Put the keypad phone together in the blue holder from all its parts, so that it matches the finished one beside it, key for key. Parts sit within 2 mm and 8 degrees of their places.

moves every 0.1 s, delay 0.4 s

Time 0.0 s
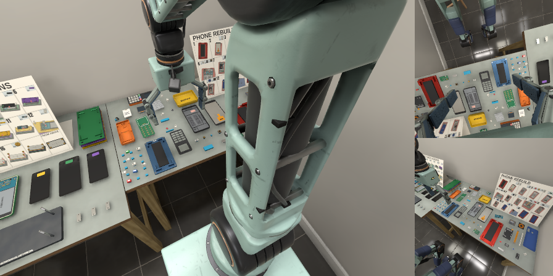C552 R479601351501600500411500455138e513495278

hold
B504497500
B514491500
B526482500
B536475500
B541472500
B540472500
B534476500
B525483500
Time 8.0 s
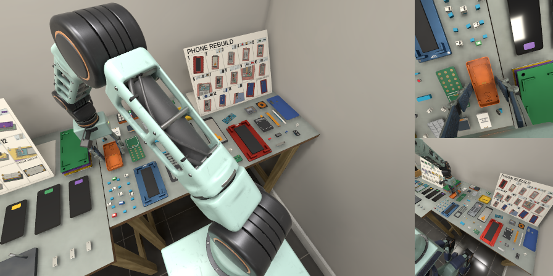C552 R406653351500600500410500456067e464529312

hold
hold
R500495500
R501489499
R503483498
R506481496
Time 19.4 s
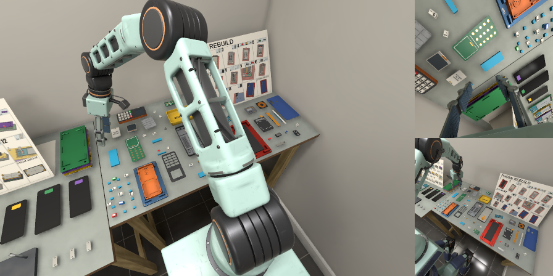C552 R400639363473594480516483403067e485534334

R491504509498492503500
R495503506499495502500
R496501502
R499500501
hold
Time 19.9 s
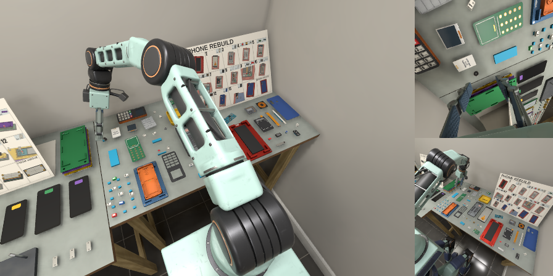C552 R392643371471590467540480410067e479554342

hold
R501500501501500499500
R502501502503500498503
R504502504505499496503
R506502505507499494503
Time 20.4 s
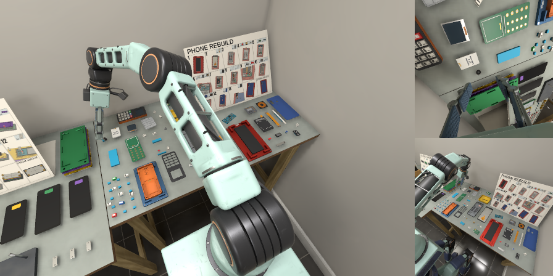C552 R391643372471590466543480412067e476559342

R507502507509499493496
R508503507510499492494
R509503508510499492500
R508503507510499492500
R508503507509500492500
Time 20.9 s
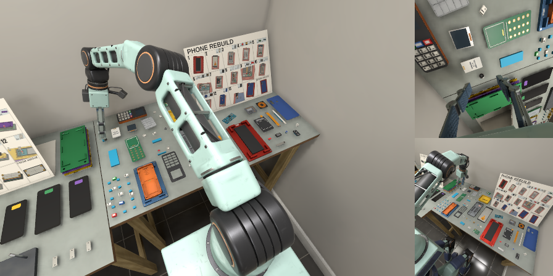C552 R393644374478594474543485411070e475557341

R507503506509500492500
R507504507510499492500
R506506506509499493500
R505509504505499496500
R504511502
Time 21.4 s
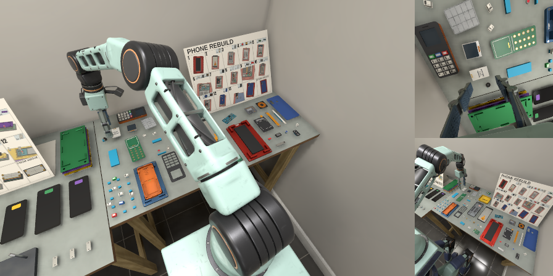C552 R397646378492599491542495409064e471551336

R502511501
R501510500
R501508500
R501505500
hold
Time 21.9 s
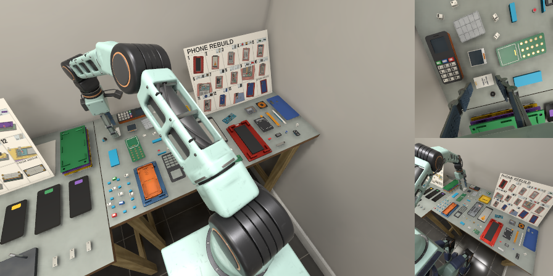C552 R400650381500600501543500410065e467550333

R500501500
hold
hold
R499500500500500500481
hold
R500500500
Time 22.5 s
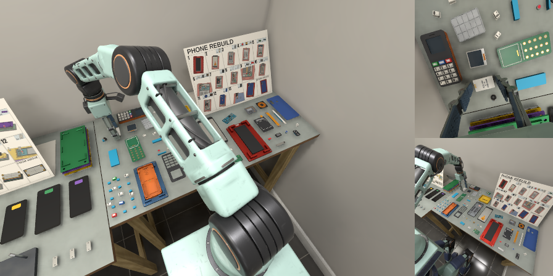C552 R400653381500600501543500410065e467552333

hold
hold
hold
R500494500
R501487499
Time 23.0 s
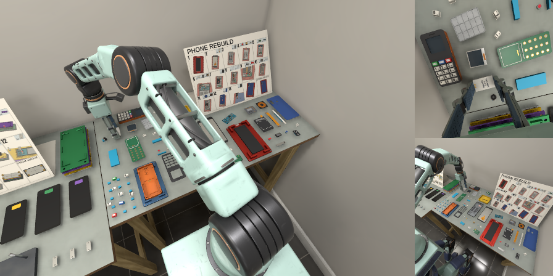C552 R400653381500600501543500410052e467552333

R504481495
R508479490
R516485481
R522493473
R526498468
R526499467
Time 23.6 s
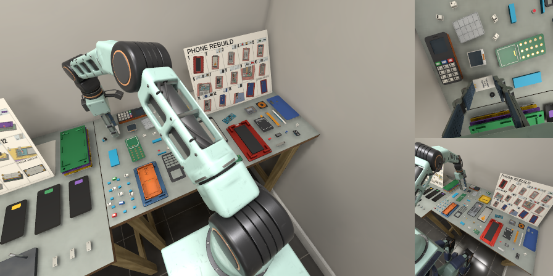C552 R401650380500600501543501410052e468548332

R526500467
R526499468
R526499469
R526500468
R525500467
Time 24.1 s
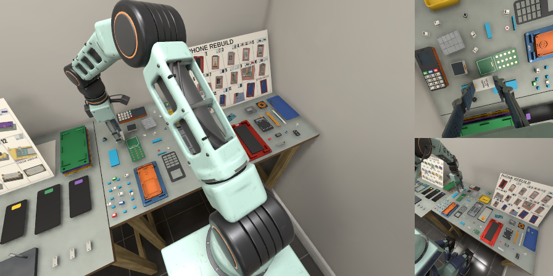C552 R412645366500600501543501410052e478530326

R525499467
R525499467
R525500468
R526500468
R526499467
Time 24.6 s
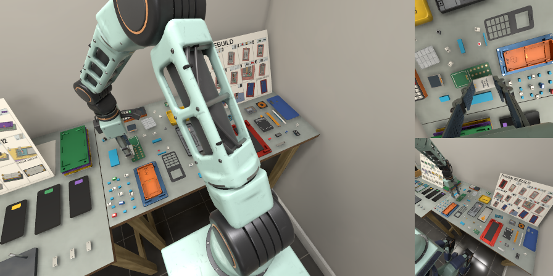C552 R426645348500600501543501410052e486517317

R525499468
R525500469
R521504473
R516508480
R509510488
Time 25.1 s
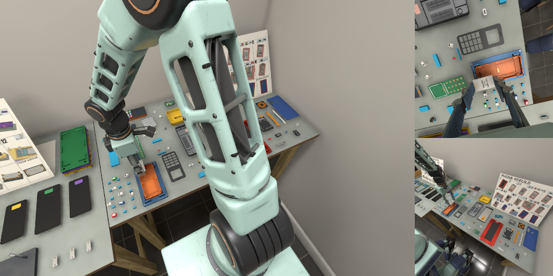C552 R440644331500600501543501410052e493508306

R504509495
R502506498
hold
hold
hold
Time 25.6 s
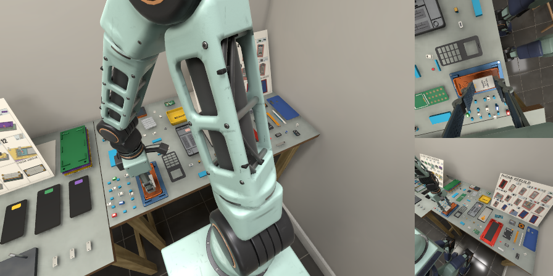C552 R450647318500600501543501410052e495504300

hold
R500501500
hold
R500502501
R500502501
R499503500
R499503500
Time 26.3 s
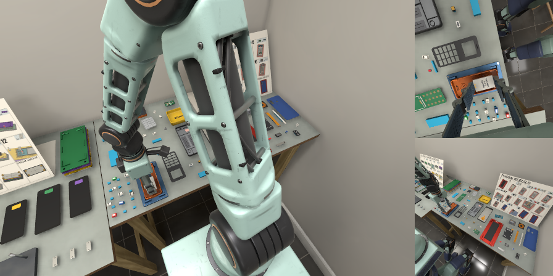C552 R451649318500600501543500410052e494505301

R500503500
R500503500
R500503500
R500503500
R500503500
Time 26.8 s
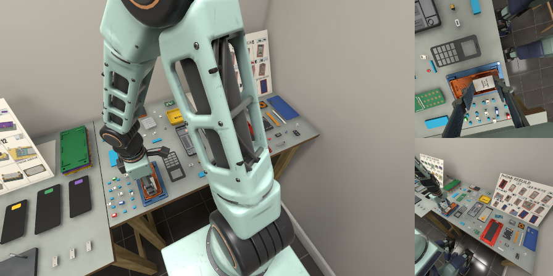C552 R450650318500600500543500410052e493505302

R500500500
hold
hold
hold
hold
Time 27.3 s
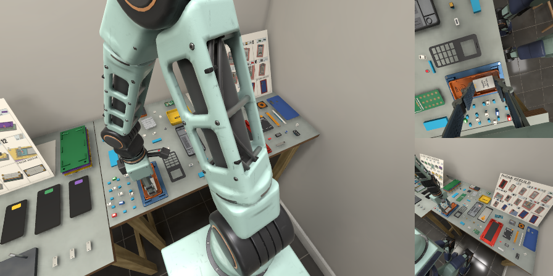C552 R450651318500600501543500410052e492506302

hold
hold
hold
hold
R501500500
hold
R501501500
R500502500
hold
R500503500
R500504500
R500500500
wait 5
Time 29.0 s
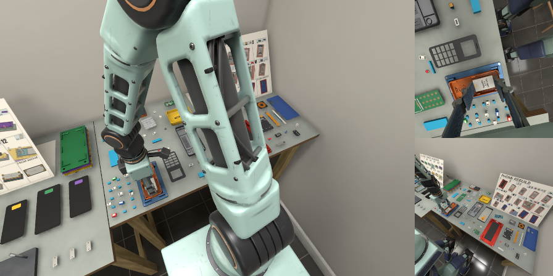C552 R451651318500600501543500410052e493506302

R500500500500500500515
R500500500500500500503
hold
hold
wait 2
R500495500
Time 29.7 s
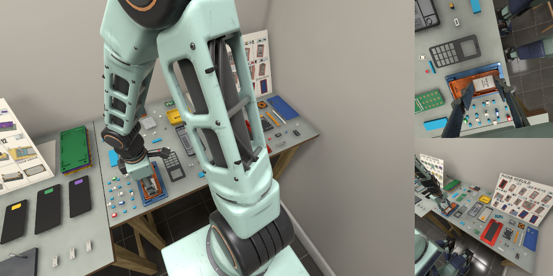C552 R451651318500600501543500410055e493506302

R500489500
R498483502
R494480505499500502496
R486484513497500505500
R479492521495500509493
R475497525494499510500
R474498526495499511496
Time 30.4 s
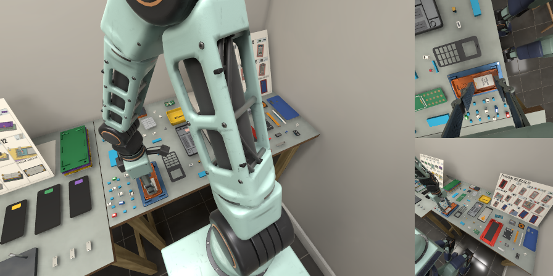C552 R450647318500600501543501410055e495504300

R473499526495499511500
R473500527495500511497
R473500526495500511500
R472499525495500512496
R473499525495500512500
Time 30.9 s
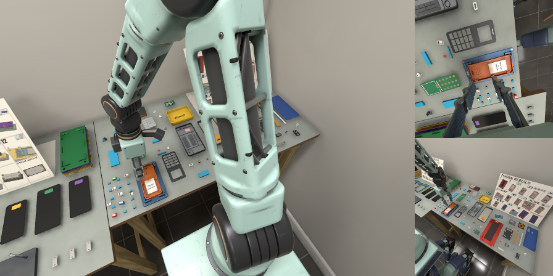C552 R439642329485599493544500410044e501507309

R474499526495499511497
R474499526495499511500
R474499525495500512497
R473500525495500512500
R474502526495500511500
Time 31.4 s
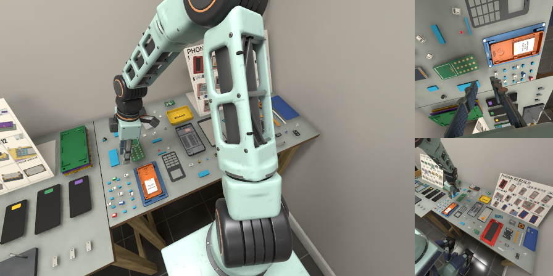C552 R425642342466592483545500411037e507518327

R476506526495500511500
R478510526495500512500
R480513527495500512500
R481515527495500511503
R484515523495500510500
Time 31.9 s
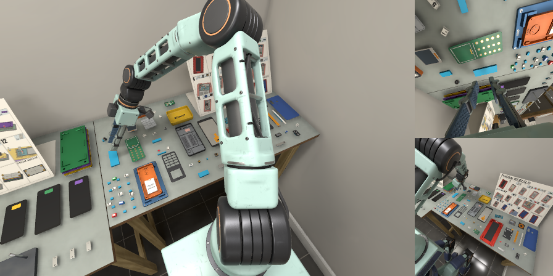C552 R410642357449582473546500411031e511536342

R486513519496501509500
R490510514497501506494
R494506508499501504500
R497502503500501502500
hold
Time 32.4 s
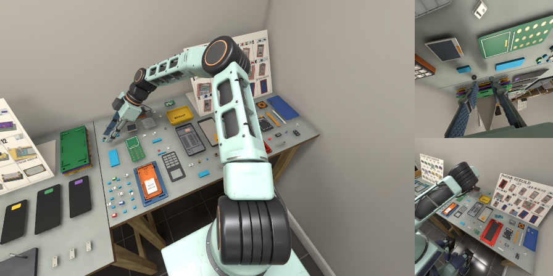C552 R400648370435567465547500412034e511562354

R500500501500500500500
hold
hold
R500500499
hold
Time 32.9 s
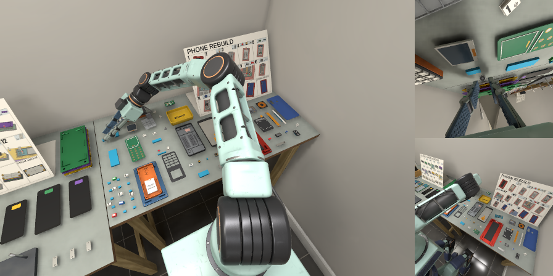C552 R396651375430561463546500411028e510570355

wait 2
R499501500500500500503
R497503499
R496504498500500500497
R496504498
R496504498
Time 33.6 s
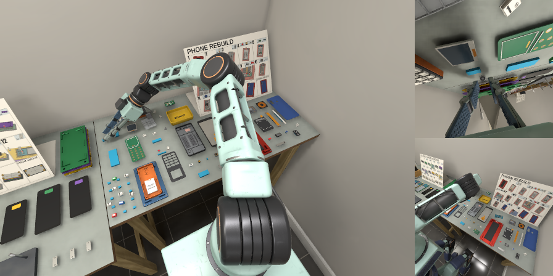C552 R397651375430561463547500411028e510570355

R496504499
R497503499
R498502500
R498502500
R499501500
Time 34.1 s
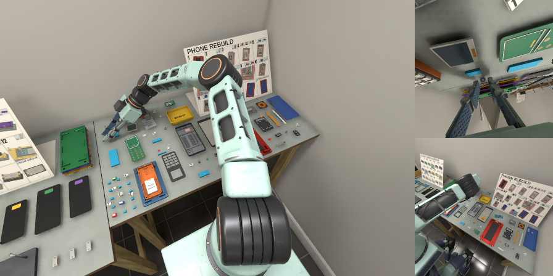C552 R395653374430561463547500412025e508572355

hold
hold
R500500500500500500486
hold
hold
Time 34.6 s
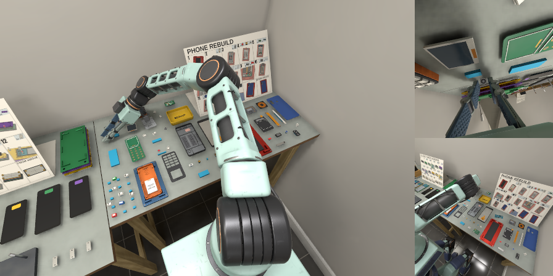C552 R394655373430561463547500412025e507573355

hold
hold
hold
hold
hold
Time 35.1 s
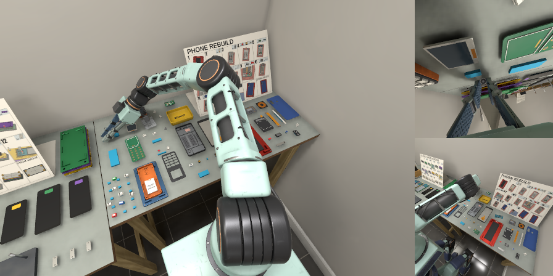C552 R394655373430561463547500412017e507573355

R502494502
R505488503
R510483501501500499500
R514482496502500496500
R519486487504500492500
R524493478505500488500
R527497473506500485500
R528497472507500484500
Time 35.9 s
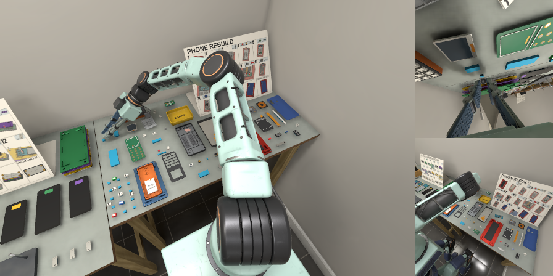C552 R397649374431562464546501411017e510569355

R529497473507500484500
R529498473507500485500
R528498473507500485500
R527497472507500485500
R528497473507500484500
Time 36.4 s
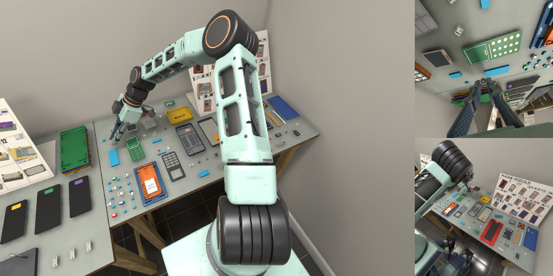C552 R410646362447581473545500411017e512544347

R528497473507500484500
R528496473507500484500
R528496473507501484500
R528497473507501484500
R526499475507500485500
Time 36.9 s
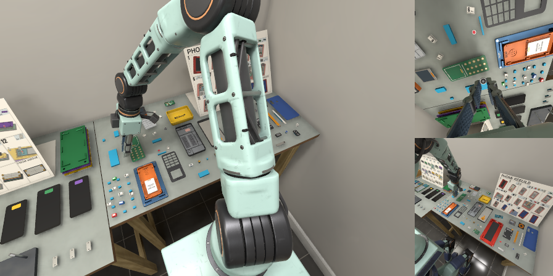C552 R426644347471595486544500410017e505521329

R519506482505500490500
R510513489502500494500
R504515495
R501512498500500499500
hold
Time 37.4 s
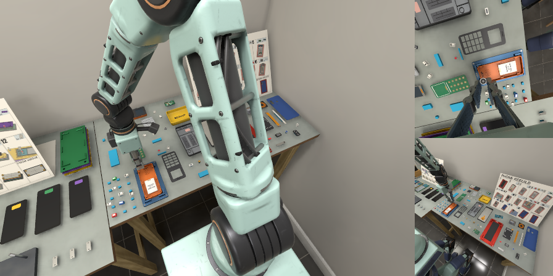C552 R439643334495600498543501410017e495508309

R500502499
hold
hold
hold
hold
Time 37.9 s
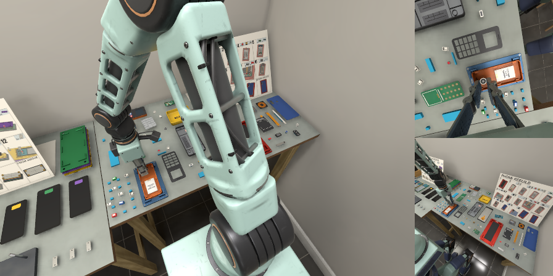C552 R442648331501600500543500410017e491509308

R500501501
R500502501
R500503500
R500503500
R501503500
R501503500
R500503500
R500503500
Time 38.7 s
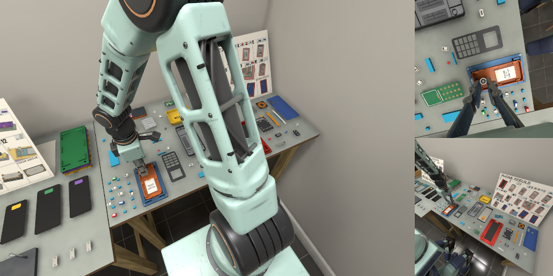C552 R442649331500600500543500410017e491510309

R500503500
R500503499
R500503500
R500503500
R500500500
